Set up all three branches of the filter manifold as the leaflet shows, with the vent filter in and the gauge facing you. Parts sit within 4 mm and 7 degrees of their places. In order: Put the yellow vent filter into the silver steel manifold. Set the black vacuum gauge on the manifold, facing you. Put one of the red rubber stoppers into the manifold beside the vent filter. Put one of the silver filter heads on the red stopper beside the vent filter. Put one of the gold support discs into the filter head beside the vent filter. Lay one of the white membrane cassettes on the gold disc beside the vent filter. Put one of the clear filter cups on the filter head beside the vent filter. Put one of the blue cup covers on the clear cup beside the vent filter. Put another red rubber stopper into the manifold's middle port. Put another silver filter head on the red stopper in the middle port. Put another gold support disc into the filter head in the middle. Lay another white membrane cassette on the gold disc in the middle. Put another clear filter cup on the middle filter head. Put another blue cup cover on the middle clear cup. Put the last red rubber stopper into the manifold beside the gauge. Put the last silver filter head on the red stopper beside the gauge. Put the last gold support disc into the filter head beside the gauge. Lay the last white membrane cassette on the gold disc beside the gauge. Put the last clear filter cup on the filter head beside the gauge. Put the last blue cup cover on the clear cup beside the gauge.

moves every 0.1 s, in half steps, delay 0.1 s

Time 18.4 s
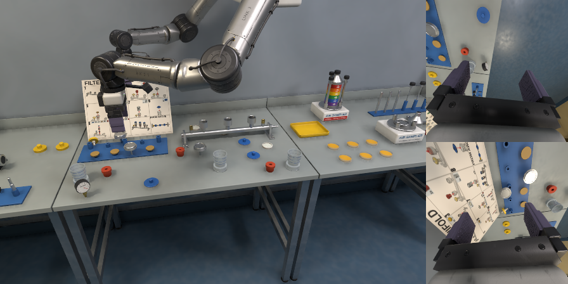C531 R403611559500600500517500401094e464564614 L424607454500600499517499402094e504560436

hold
B504500500
B513500500
B526500500
B539500500
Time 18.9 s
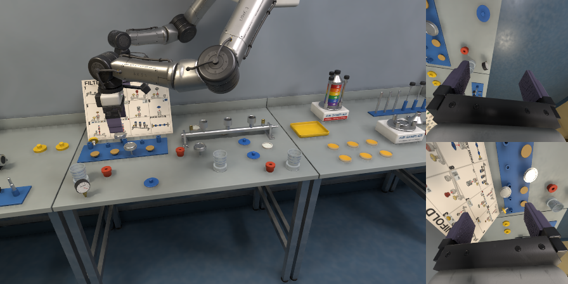C531 R400612559500600500517500401094e462564613 L421608454500600499517499402094e501560436

B549500501
B557500501
B561500500
B562499500
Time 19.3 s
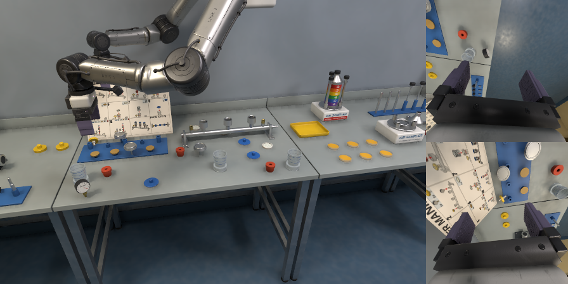C531 R377611555500600500517500401094e442564610 L399607449500600499518499402094e482560432

B560499501
B555500501
B548500500
B538500500
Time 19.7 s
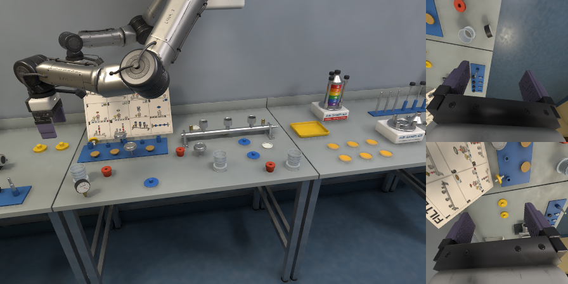C531 R352611550500600500517500402094e416564605 L373607445500600499518499402094e456560428

B526500500
B513500500
hold
hold
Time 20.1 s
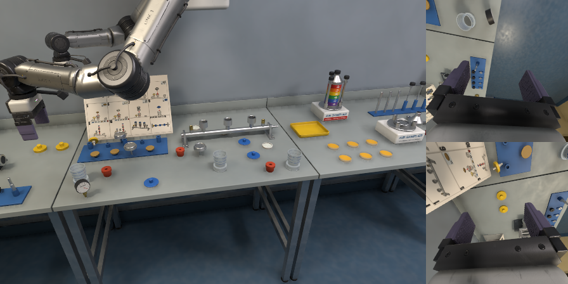C531 R342611549500600500517500402094e403564603 L363607443500600499518500402094e443560426

hold
hold
hold
hold
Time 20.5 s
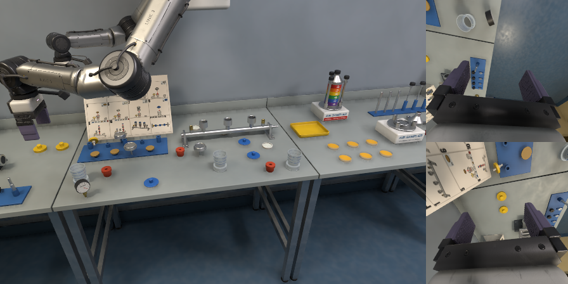C531 R343611549500600500517500402094e404564603 L364607443500600499518499402094e444560426

R500502500 L500502500
R500510500e500510500 L500510500e500510500
R500524500e500526500 L500526500e500526500
R502540499e500538500 L501540502e500538500
R500550500e502544499 L501550502e501544502
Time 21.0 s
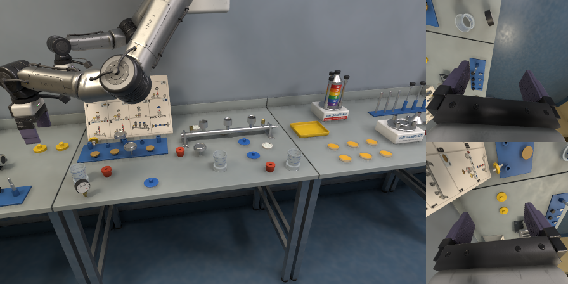C531 R343615549500600500517500402094e404567603 L364612443500600499518499402094e444562426

R500550500e502544499 L500550500e499544503
R500546500e502542499 L500546500e501544502
R500542500e500540500 L500540500e500540500
R500540500e500540500 L499540498e500540500
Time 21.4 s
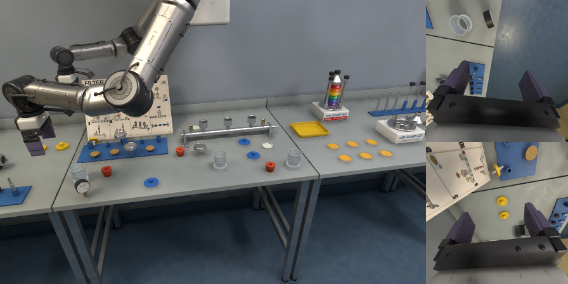C531 R343626549500600500517500402094e404576603 L364622443500600500518500402094e444572426

R501538502e500540500 L499540498e500540500
R500532500e499538503 L500532500e501538497
R500518500e498530504 L500518500e500530496
hold
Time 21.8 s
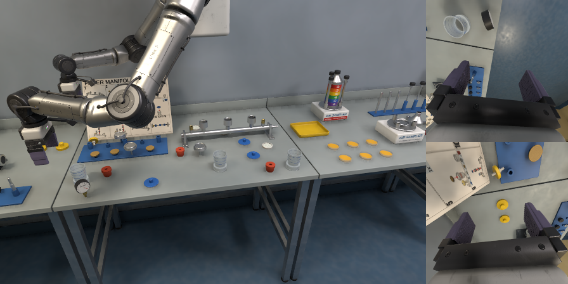C531 R343634549500600500517500402094e404585603 L364630443500600499518500402094e444581426

hold
hold
R500502500
R500502500500500500460 L501502502500500500460
R500504500500504500460 L501502502500498500460
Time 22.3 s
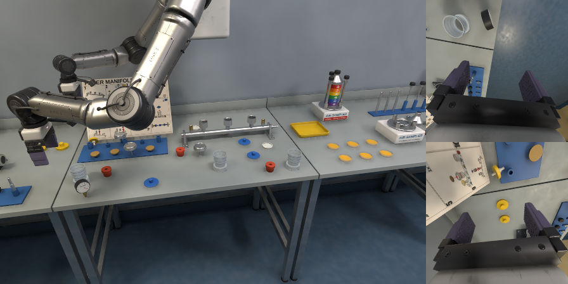C531 R343634549500600500517500402094e404586603 L364630443500600499518499402094e444582426

R502506499499508498460 L504504502500498500460
R503510501498514497460 L506508506500496500500
R505516504498522497468 L507514507500492500462
R506520506498526497500 L511518510500490500500
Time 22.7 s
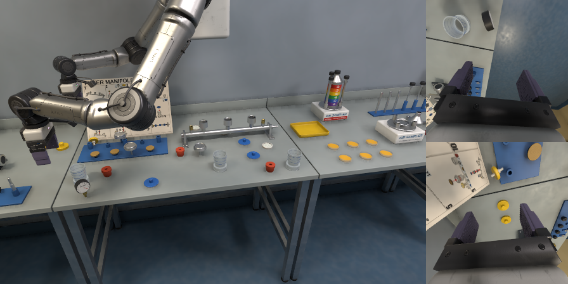C531 R343635549501600499511499401074e404587602 L364631444500600499519499402079e444583426

R507520503498528497500 L512518509500490500500
R507518503498530497500 L511518510500490500500
R507518503499530494500 L509518511500488500500
R507520503499530494500 L512518512500488500500
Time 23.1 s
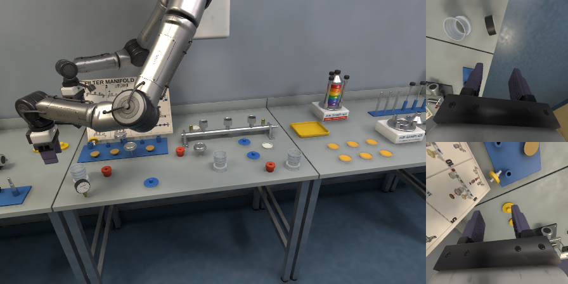C531 R344639549503600497490498401051e407589601 L367635446500600499527500404050e446585428

R506520501498530497500 L511518510500490500500
R506520501498530497500 L511518510500490500500
R507520503498530497500 L512518512500490500500
R507520503497528495500 L511518510500490500500
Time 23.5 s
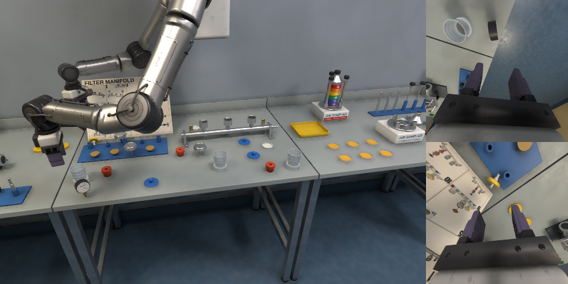C531 R345643550506600495467497406051e409591599 L369639448500600499535500406050e448588430

R506520501497528495500 L510518508500490500500
R504520502498530497500 L508518509500490500500
R507520503498530497500 L509518511500490500500
R508518502498530497500 L511518510500488500500
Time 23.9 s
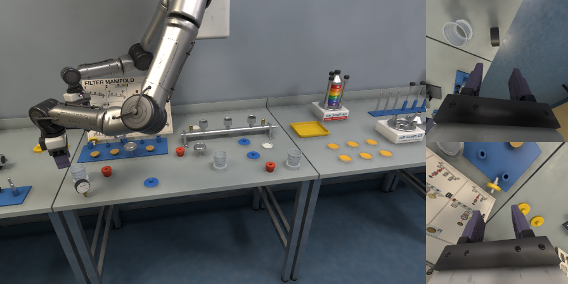C531 R346648550508599491447497415051e412593597 L371643450500600499542499409050e450590432

R506518501498530497500 L511516510500488500500
R506520501497528495500 L509516511500490500500
R505520504497528495500 L509518511500490500500
R505518504498530497500 L509518511500490500500
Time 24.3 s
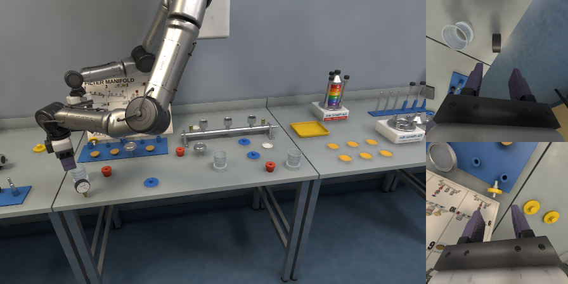C531 R348652551509599487429497430051e415595596 L373646453500600500550500413050e452592434

R507518503498530497500 L511518510500490500500
R506518501498528497500 L511518510500490500500
R506518501498526497500 L510518508500490500500
R503514501498522497500 L507514507500492500500
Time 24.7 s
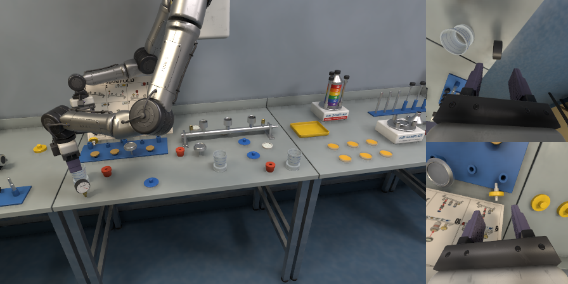C531 R349656552509598483415499447051e418597594 L376650455500600500556500417050e454594436

R503510501498514497500 L508510505500494500500
R500506500499508498500
hold
R500500500
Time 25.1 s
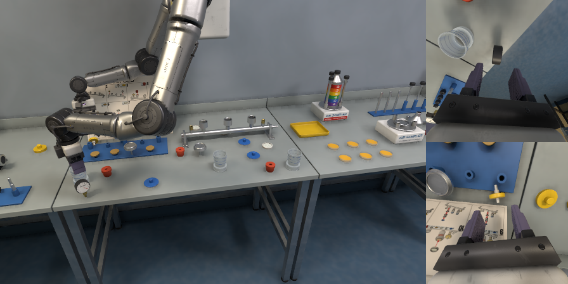C531 R349658552509598481409500458051e419598593 L377653456500600500560499420050e456595437

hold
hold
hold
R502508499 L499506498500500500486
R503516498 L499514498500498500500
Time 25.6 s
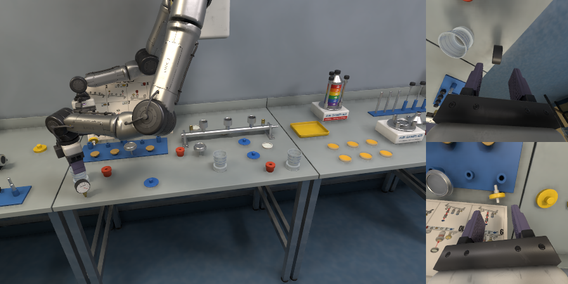C531 R349659552509598481409500458051e419598593 L377653456500600500560500420050e456595437

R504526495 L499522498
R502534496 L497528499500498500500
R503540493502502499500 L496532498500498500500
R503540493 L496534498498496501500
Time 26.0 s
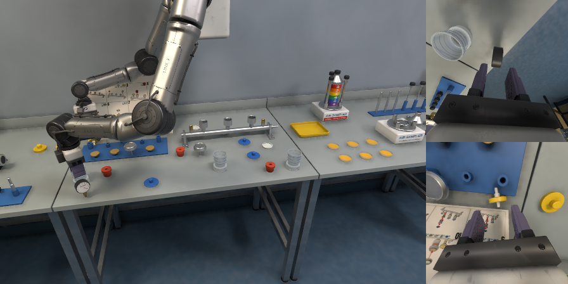C531 R350665551509598481409500458051e419597592 L376658456500600500561500421036e455595439

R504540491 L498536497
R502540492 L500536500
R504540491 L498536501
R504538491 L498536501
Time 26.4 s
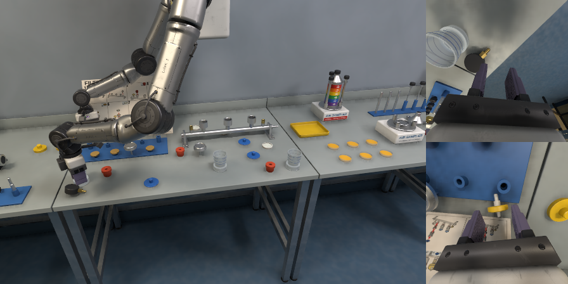C531 R351674549509598482409501459051e416596587 L376666455500600499563499422036e454596442

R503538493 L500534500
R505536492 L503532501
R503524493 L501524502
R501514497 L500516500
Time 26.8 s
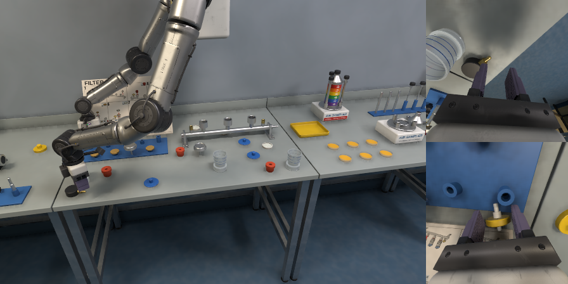C531 R352682547509598482409501459051e412593582 L376673455500600499563499422036e452597445

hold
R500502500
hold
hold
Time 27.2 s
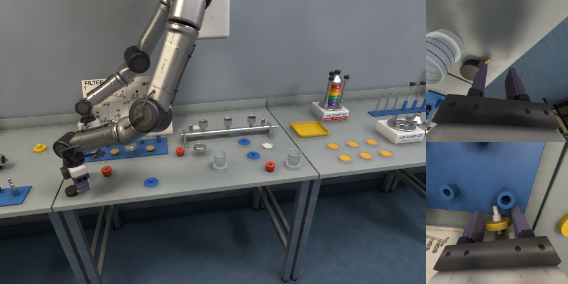C531 R352683547509598482409501459051e411591580 L376674455500600499563499422036e451597446

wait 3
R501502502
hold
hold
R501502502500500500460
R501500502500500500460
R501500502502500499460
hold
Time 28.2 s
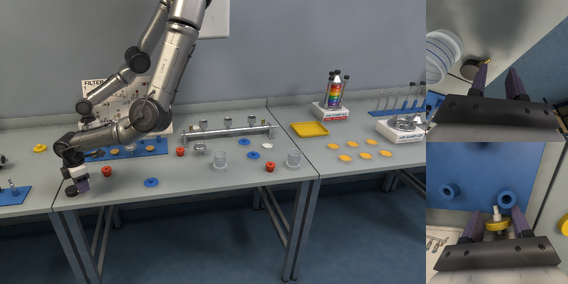C531 R352683547509598481409500459052e411592580 L376675455500600499563499422036e451597446

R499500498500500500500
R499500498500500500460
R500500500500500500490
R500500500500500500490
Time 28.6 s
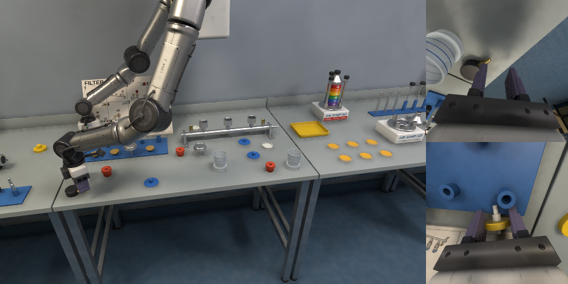C531 R352683547509598482409501459042e410591580 L376674455500600499563499422036e451597446

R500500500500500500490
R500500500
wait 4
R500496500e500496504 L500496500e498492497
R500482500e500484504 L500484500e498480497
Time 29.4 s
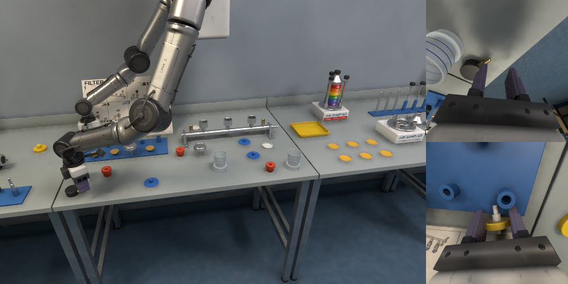C531 R352683547509598482409501459042e411591580 L376674455500600499563499422036e451597446

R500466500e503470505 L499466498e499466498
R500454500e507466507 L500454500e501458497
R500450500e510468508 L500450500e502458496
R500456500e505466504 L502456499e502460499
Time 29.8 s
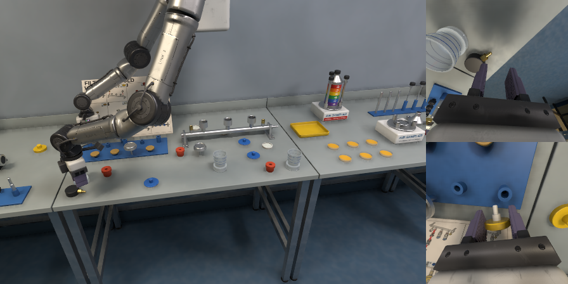C531 R352675547509598482409501459042e411586581 L376666455500600499562499422036e451591445

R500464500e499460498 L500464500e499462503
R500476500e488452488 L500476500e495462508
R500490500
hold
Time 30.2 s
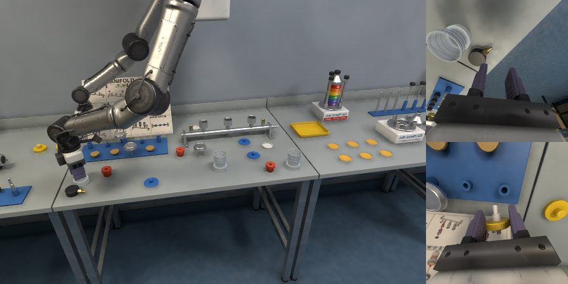C531 R352668547509598482409501459042e411577581 L376659455500600499563499422036e451582445

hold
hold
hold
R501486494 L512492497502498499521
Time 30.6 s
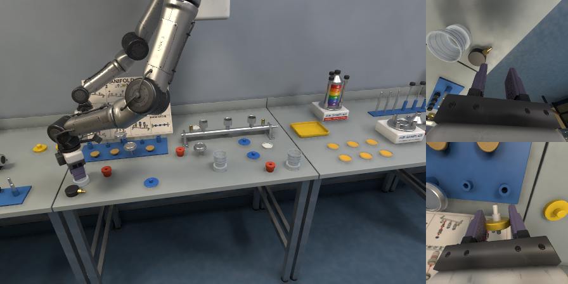C531 R352668547509598482409501459042e411577580 L376660455500600499563499422036e451582445

R507472489 L529482494502494496500
R517460482 L548472487506492494500
R522450479499500503500 L562464483507490493500
R534448479501500502500 L575464480507486493500
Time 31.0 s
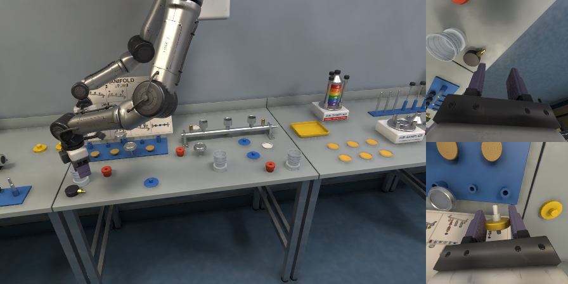C531 R354661544508598482409500459042e416581584 L384655453503600502566500425047e457582441

R546450479504500502500 L581470483509484492500
R555456478506500501500 L586480487511484491500
R562462478507500503500 L590488489512482493500
R566466481507500503500 L591496491511482495500
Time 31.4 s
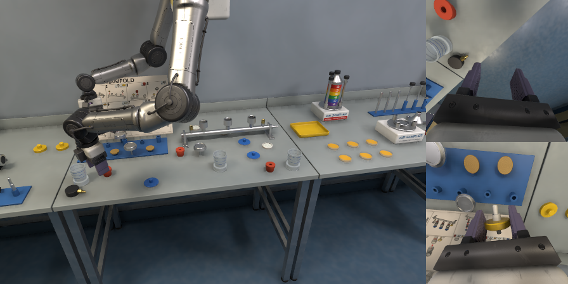C531 R364651540506599485409500459042e428587588 L401649450507599509574501433057e474582433

R568468481508498502500 L592500493511480495500
R569474486508498502500e551514514 L592502493512480493500e581482479
R572480491506500501500 L591504491512482493500
R577488495506500501500 L591504491511482495500
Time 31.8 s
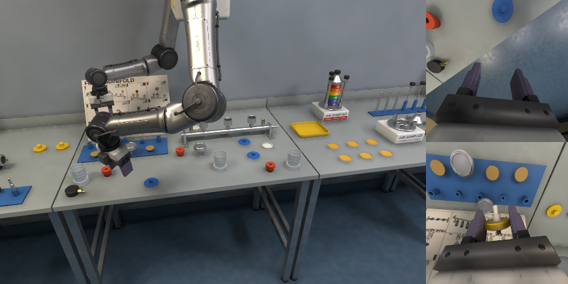C531 R379644536504599490409499458042e440591591 L421648448509598519584503445057e492580428

R582496496 L592502493511480495500
R581500497504500502500 L591498491510480494500
R580500500504500502500e558506518 L590498489512482493500
R580498500504500500500 L590498489513482494500
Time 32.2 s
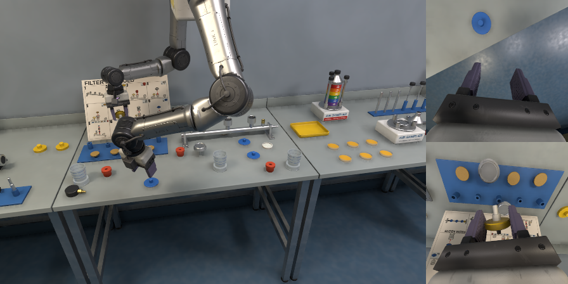C531 R397643536502600493409499458042e454594594 L441649446510595529591503458057e510574426

R580496500504500500500 L590498489511480495500
R580496500504500502500 L591498491510480494500
R578496501504500502500e556496519 L590498494511482495500
R578496501504500502500 L591500491511482495500
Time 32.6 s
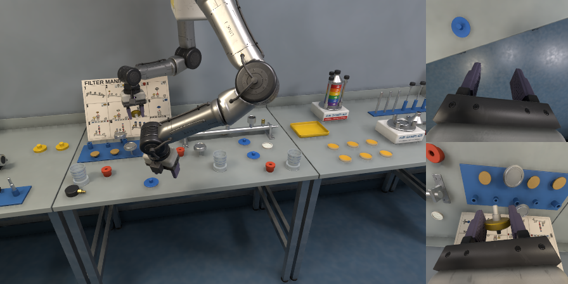C531 R414642536501600496409499458042e468594598 L461648444509592538596503472057e526566425

R575498501503500501500 L591502488511480495500
R573498500503500501500 L585500490510482494500
R567496501504500502500 L576500493510484494500
R550498502503500501500e531494512 L556500496508488498500
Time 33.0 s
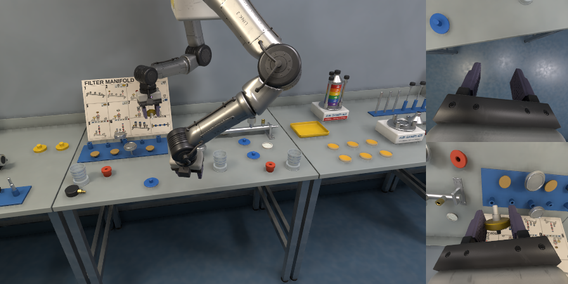C531 R431641536500600499409499458042e480592601 L480648442506588547599500486057e539556426

R533500501 L537500496503492498500
R513500502 L515498498502496499500
hold
L500500500
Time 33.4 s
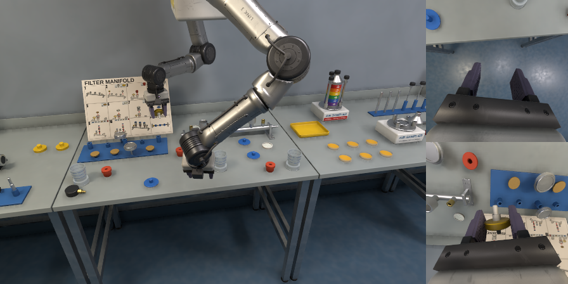C531 R437641536500600499409500458042e485591603 L487648441504587550600500491057e544552427

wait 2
B501500495
B505500488
B510500479
R497498499501500502500 B514500470
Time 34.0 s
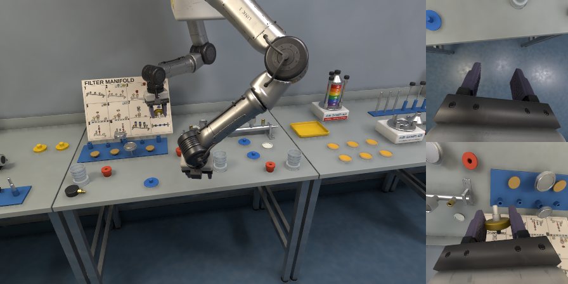C531 R436641537500600499409500460042e485591603 L485648441505587550599500490057e542552426

B518500461
B521501453
B524503446
B526504440
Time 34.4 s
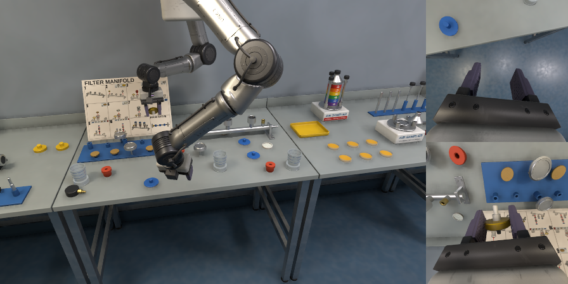C531 R429641541499600500405499470042e485591601 L467648440511587549598500479057e522552419

B529504434
B530506430
R498500501 B531509425
B531510422
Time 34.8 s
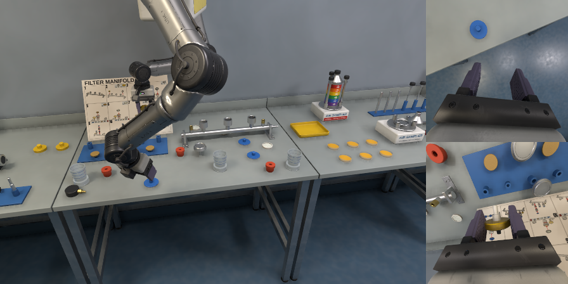C531 R419641548499600500401499490042e486591596 L436648442520587546592500460057e485552410

B530512420
B528514420
B527515419
B525515420
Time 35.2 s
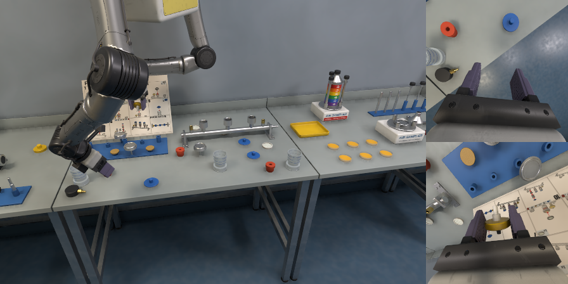C531 R409641556499600500401499514042e486591586 L400648449531587539579500439057e441552406

B522516421
B519516424
B516515428
B513514433
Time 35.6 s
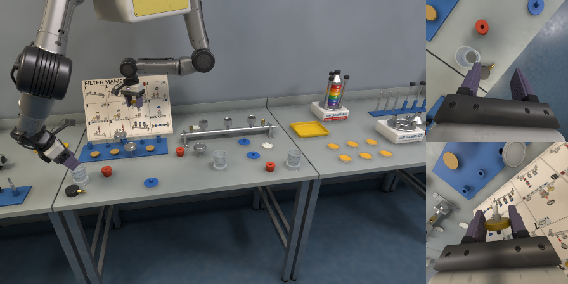C531 R404641562499600500407499537042e486591574 L370648461539587531562500422057e399552410

B511512439
B509511445
B506510452
B505508460
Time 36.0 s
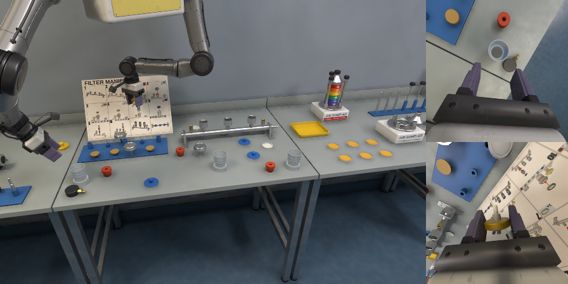C531 R404641567499600500416499554042e486591562 L351648474544587523546500411057e370552418

B504506467
B503504475
B502503485
B500502494
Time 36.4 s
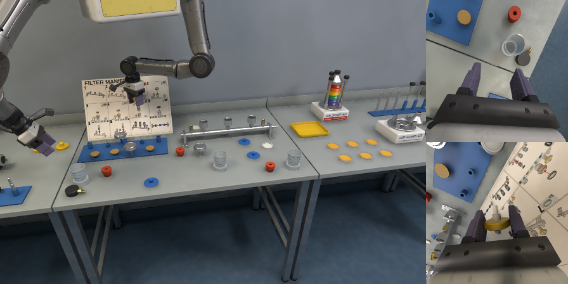C531 R405641569499600500422499563042e486591556 L342648482546587518537500407057e355552424

hold
hold
hold
L500500500
